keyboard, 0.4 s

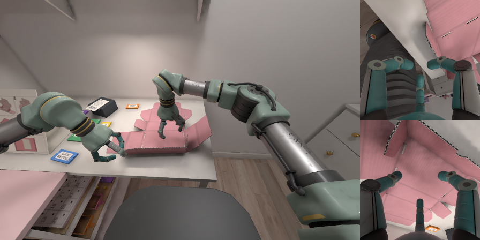R -50 425 408, 0 100 0, -100 0 -3, 84, tips 0 -50 146, 43 25 146, -43 25 146. L -232 414 265, 39 92 1, -3 0 100, 32, tips 0 24 133, 21 -12 132, -21 -12 132. Base. Camera 517, 0 67 75, 100 0 0

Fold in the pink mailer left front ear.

R> d1 f52 s1 L> a6 f57 s7 l14 x1
